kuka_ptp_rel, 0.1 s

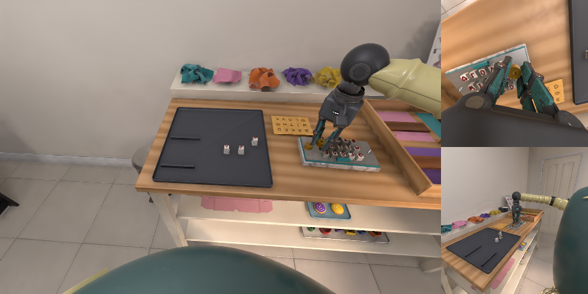R joints 98 43 94 117 99 96 -86, 634 -103 933, 0 0 -100, 35 94 1, 22. Torso joints 504. Camera 125 29 1352, 63 26 -73, 37 -93 0

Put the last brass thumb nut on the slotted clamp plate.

PTP_REL {A1 -0.67, A2 1.59, A3 0.88, A4 -0.76, A5 -0.53, A6 0.89, A7 -10.75}
GRIP(9.6)
SET_torso({t1 -0.9})
